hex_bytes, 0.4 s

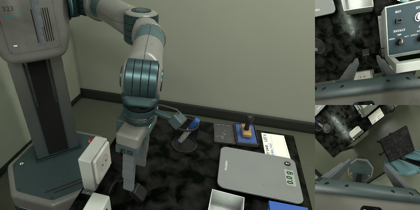R -347 215 607, 0 100 0, -87 0 -49, 128. L -51 480 453, -9 100 2, -30 0 -95, 70. Camera 584, 0 53 85, 100 -1 0

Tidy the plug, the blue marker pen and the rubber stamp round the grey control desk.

8008008008008008000007BC73E5608028A57FE4EC
